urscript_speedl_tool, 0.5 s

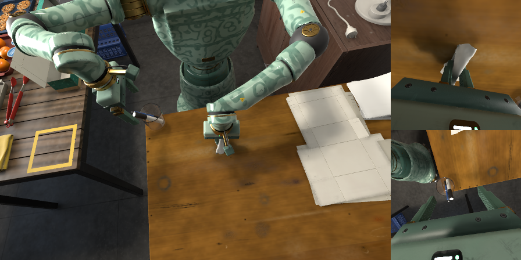R -231 485 316, 20 98 3, 14 0 -99, 100. L 18 700 279, 0 100 1, -100 0 3, 16. Camera 713, -10 90 42, 99 11 0

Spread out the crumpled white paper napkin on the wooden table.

speedl(in_tool([0.000, 0.000, 0.000, 0.00, 0.00, 0.00]), a=5) # right
rq_move(23) # right
speedl(in_tool([0.000, 0.001, -0.027, 0.00, 0.01, 0.02]), a=5) # left
rq_move(92) # left
